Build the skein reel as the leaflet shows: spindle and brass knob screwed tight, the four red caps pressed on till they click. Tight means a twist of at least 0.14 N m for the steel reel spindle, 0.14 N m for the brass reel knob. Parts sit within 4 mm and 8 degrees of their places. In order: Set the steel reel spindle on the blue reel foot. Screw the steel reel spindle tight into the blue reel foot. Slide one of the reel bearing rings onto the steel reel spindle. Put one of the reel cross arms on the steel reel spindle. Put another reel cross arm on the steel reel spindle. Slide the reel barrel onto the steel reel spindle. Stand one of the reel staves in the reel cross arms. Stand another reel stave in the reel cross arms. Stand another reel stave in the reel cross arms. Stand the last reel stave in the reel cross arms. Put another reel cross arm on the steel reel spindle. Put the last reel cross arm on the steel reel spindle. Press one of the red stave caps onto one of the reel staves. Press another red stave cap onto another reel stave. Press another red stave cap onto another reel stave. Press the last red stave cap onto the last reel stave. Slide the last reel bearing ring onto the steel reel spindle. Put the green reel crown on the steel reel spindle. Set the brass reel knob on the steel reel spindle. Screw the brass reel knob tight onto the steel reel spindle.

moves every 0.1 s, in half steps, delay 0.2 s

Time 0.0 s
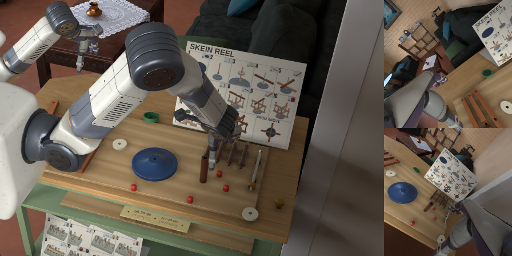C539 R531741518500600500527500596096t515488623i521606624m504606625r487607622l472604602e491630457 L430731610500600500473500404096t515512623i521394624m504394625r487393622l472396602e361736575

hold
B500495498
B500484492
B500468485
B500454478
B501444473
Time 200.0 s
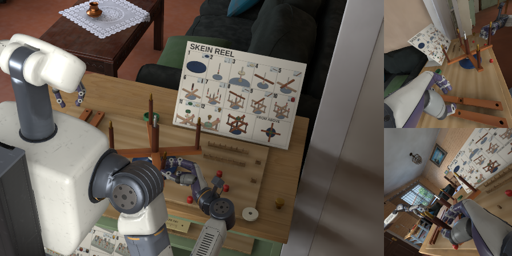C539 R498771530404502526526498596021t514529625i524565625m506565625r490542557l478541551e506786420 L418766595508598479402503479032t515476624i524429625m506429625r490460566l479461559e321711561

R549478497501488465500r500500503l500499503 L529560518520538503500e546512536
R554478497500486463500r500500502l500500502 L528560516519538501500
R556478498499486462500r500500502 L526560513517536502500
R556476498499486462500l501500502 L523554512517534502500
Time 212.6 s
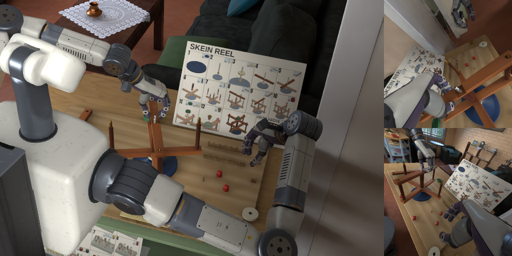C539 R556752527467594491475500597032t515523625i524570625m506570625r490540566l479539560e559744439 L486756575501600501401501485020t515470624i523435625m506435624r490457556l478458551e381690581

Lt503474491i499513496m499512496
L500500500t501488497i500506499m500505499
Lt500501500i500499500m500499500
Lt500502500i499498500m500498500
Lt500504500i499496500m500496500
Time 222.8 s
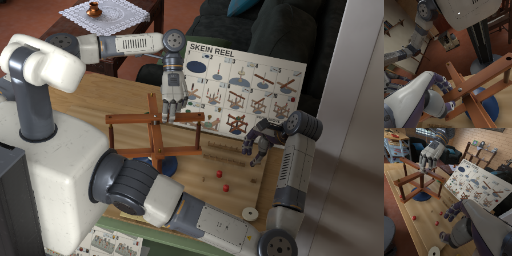C539 R556752527467594491475500597032t515523625i524570625m506570625r490540566l479539560e559744439 L496752568497600499488501599020t515470624i525435625m506435625r490457556l478458551e421705572

hold
hold
L500500500499498498500
L500500500497496499500
L500502500497496499500
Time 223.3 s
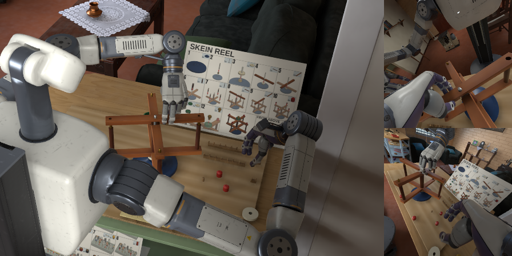C539 R556752527467594491475500597032t515523625i524570625m506570625r490540566l479539560e559744439 L496752568497600499487501599020t515470624i525435625m506435625r490457556l478458551e421705573

hold
L500502500
L497502499
L499502498
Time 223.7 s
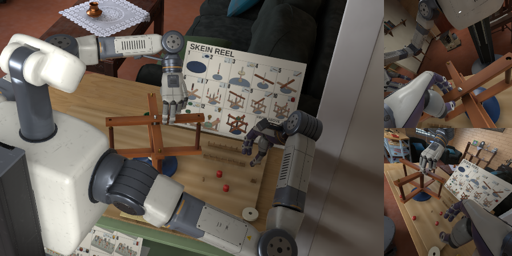C539 R556752527467594491475500597032t515523625i524570625m506570625r490540566l479539560e559744439 L496752568498600497485502599020t515470624i525435625m506435625r490457556l478458551e420705573

L499502498
L502504499
L500506500
L501508502
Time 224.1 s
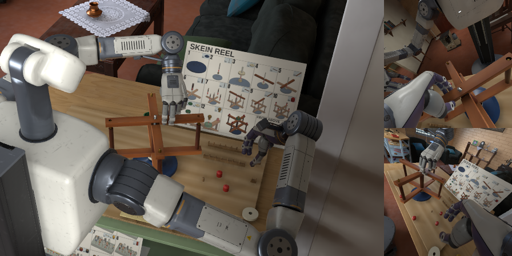C539 R556752527467594491475500597032t515523625i524570625m506570625r490540566l479539560e559744439 L496753568498600497485502599020t515470624i525435625m506435625r490457556l478458551e420706573

L501508502501500497500
hold
L501506502
hold
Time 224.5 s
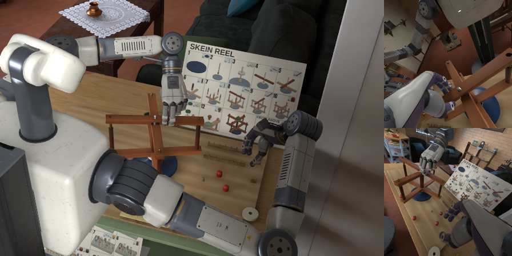C539 R556752526467594491475500597032t515523625i524570625m506570625r490540566l479539560e559744439 L496753568499600497485502599020t515471624i525436625m506435625r490457556l478458551e419706573

L499506503
L498506501e494494501
L497506499
L501506497
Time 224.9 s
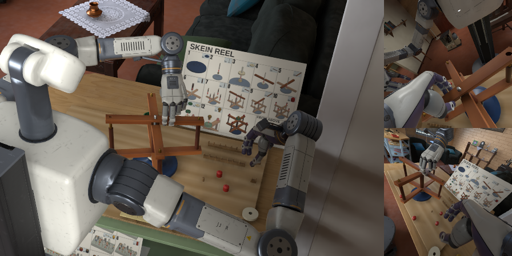C539 R556752526467594491475500597032t515523625i524570625m506570625r490540566l479539560e559744439 L496753568499600497485502599020t515471624i525436625m506435625r490457556l478458551e419706573

hold
L503506501
L504506502
L502506503
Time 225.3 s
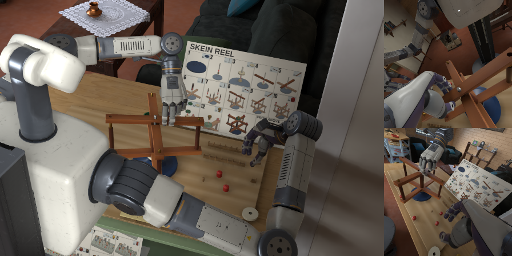C539 R556752526467594491475500597032t515523625i524570625m506570625r490540566l479539560e559744439 L496754567499600497485502599020t515471624i525436625m506436625r490457556l478458551e419705573

L499508503
L497508502
hold
L499508498t505470488i496516495m500513495
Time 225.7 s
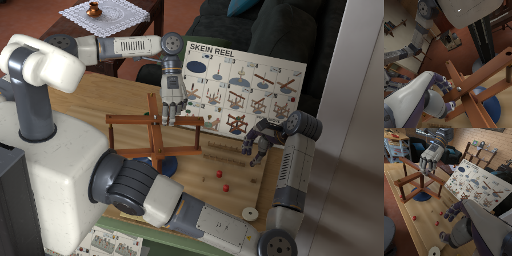C539 R556752526467594491475500597032t515523625i524570625m506570625r490540566l479539560e559744439 L496754568499600497485503599020t516471624i525436625m506436625r490457556l478458551e419706573

L502510499
hold
L501512502
hold
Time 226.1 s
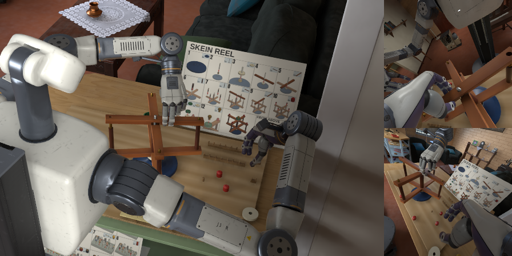C539 R556752526467594491475500597032t515523625i524570625m506570625r490540566l479539560e559744439 L496754567499600497485503599020t516471624i523436625m507436624r490457556l478458551e419706573

hold
L500504500
L500498500
L500492500t503470488m499512495
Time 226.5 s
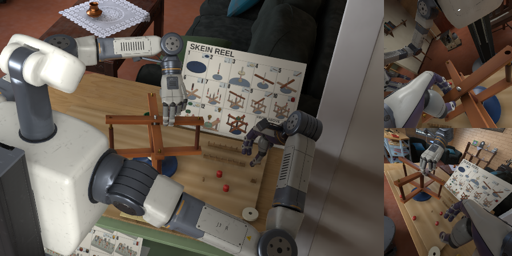C539 R556752526467594491475500597032t515523625i524570625m506570625r490540566l479539560e559744439 L496754568499600497485503599020t516471624i522436625m507436624r490457556l478458551e419706573

L500488500
L500488500
hold
hold
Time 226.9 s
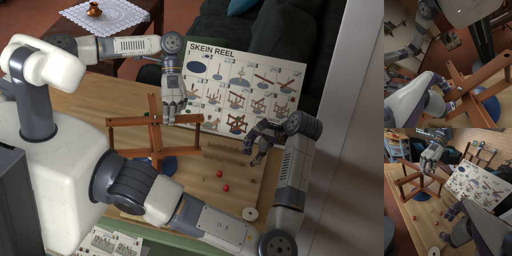C539 R556752527467594491475500597032t515523625i524570625m506570625r490540566l479539560e559744439 L496752568499600498486502599020t516471624i522436625m507436624r490457556l478458551e419705573

hold
L500502496507504501500
L499504494514506501500t502470488i499516494
L500504496512506500500
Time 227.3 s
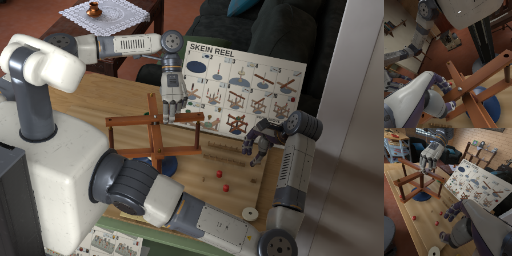C539 R556752527467594491475500597032t515523625i524570625m506570625r490540566l479539560e559744439 L496752568499600498486502599020t516471624i522436625m507436624r490457556l478458551e419705573

hold
L498504501e501508502
Le499514503
L499504498
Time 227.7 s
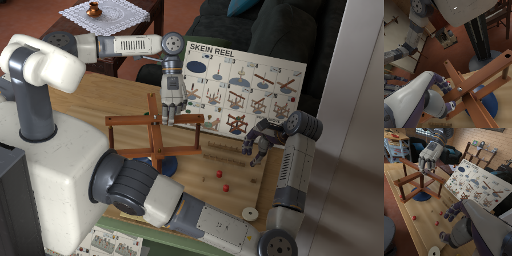C539 R556752526467594491475500597032t515523625i524570625m506570625r490540566l479539560e559744439 L496753567499600504489496599020t516471624i523436625m507436624r490457556l478458551e419704573

L501502497
L502502499
L501500502
L499500503
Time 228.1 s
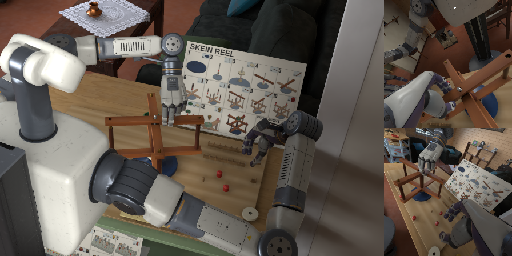C539 R556752527467594491475500597032t515523625i524570625m506570625r490540566l479539560e559744439 L496753567499600504489496599020t516471624i523436625m507436624r490457556l478458551e419705573

L496500500t501470488
hold
L498500497
L501500497
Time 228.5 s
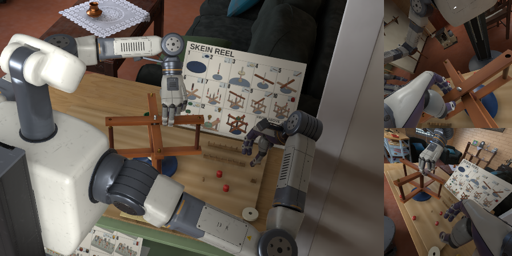C539 R556752527467594491475500597032t515523625i524570625m506570625r490540566l479539560e559744439 L496753567499600504489496599020t515471624i523436625m507436625r490457556l478458551e419706574

L502500499
L501502502
L501504502
L498504501
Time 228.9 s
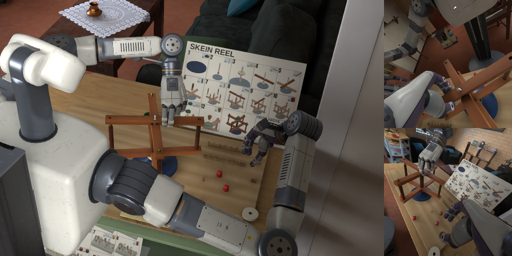C539 R556752527467594491475500597032t515523625i524570625m506570625r490540566l479539560e559744439 L496753567499600504489496599020t514471624i523436625m507435625r490457556l478458551e419706574

L498504501501500497500
hold
L501502502500500496500
L499500503501500497500
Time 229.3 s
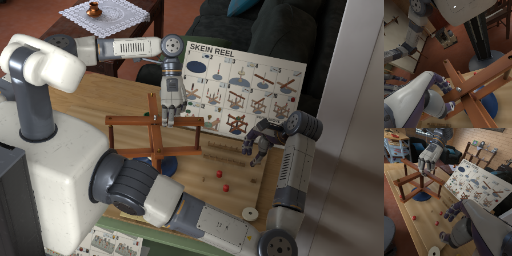C539 R556752526467594491475500597032t515523625i524570625m506570625r490540566l479539560e559744439 L496754567500600504489496599020t514471624i523436625m507435625r490457556l478458551e418706574

L497502502
L496500498
hold
L501500497
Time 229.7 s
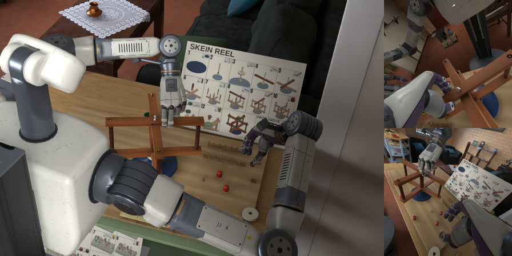C539 R556752526467594491475500597032t515523625i524570625m506570625r490540566l479539560e559744439 L496755567502600505488495599020t515471624i523436625m507435625r490457556l478458551e417706575

L502500499
L503500501
L500500504t504470488i499515495
L499500503
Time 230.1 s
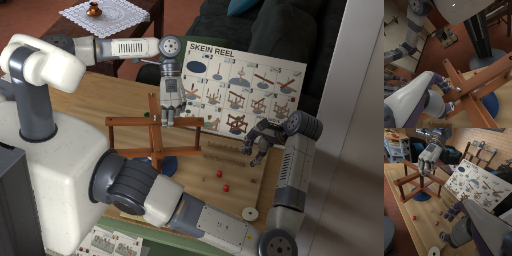C539 R556752527467594491475500597032t515523625i524570625m506570625r490540566l479539560e559744439 L496755567501600505489495599020t514471624i523436625m507435625r490457556l478458551e417706574

L497502502
L497502499
L498500497
L501500497
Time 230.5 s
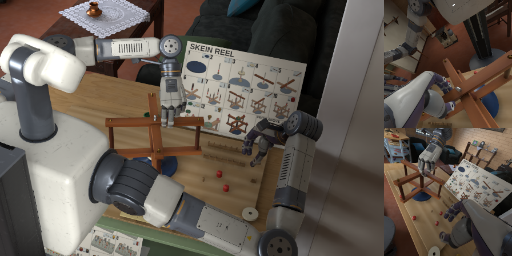C539 R556752526467594491475500597032t515523625i524570625m506570625r490540566l479539560e559744439 L496755567502600505489495599020t515471624i524436625m507435625r490457556l478458551e417707575

hold
L502502499
L498504501499500503500
hold
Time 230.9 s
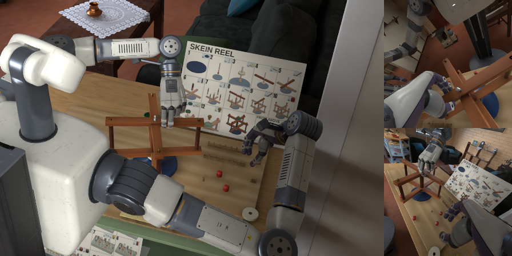C539 R556752527467594491475500597032t515523625i524570625m506570625r490540566l479539560e559744439 L496755567501600505489495599020t515471624i524436625m507435625r490457556l478458551e417707574

hold
hold
hold
L498496501t505470488i497515495
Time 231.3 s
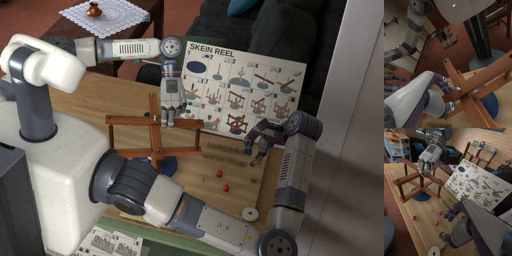C539 R556752526467594491475500597032t515523625i524570625m506570625r490540566l479539560e559744439 L496755567500600504489496599020t514471624i524436625m507435625r490457556l478458551e418707574

L500492500
L500492500
hold
hold
L498498501
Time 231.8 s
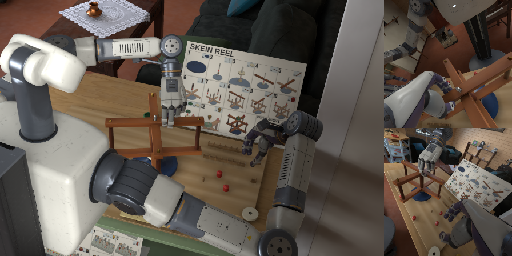C539 R556752527467594491475500597032t515523625i524570625m506570625r490540566l479539560e559744439 L496754567500600504489496599020t515471624i523436625m507435625r490457556l478458551e418706574

hold
hold
L501500502498498501500
L502500503498496504500
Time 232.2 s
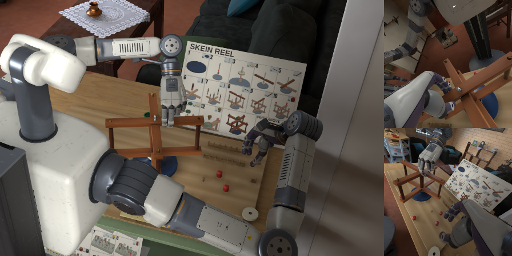C539 R556752527467594491475500597032t515523625i524570625m506570625r490540566l479539560e559744439 L496754567500600504489496599020t515471624i523436625m507435625r490457556l478458551e418706574

L502502503498496504500
L500502504
L498502501
L497500499
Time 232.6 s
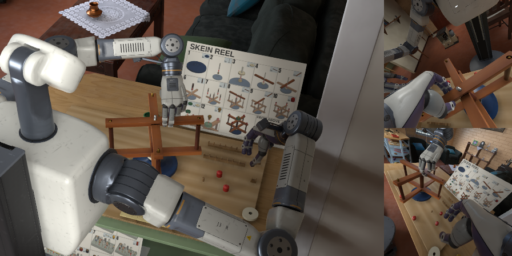C539 R556752527467594491475500597032t515523625i524570625m506570625r490540566l479539560e559744439 L496754568499600503487497599020t516471624i523436625m507435625r490457556l478458551e419707574

L500502496
L502502496
L503500498
L504498502
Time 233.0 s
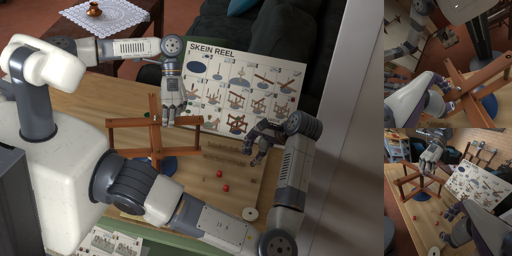C539 R556752527467594491475500597032t515523625i524570625m506570625r490540566l479539560e559744439 L496755567499600503487497599020t516471624i523435626m507435625r490457556l478458551e419707574

L502498503
L499500503
L496500500
L496500498
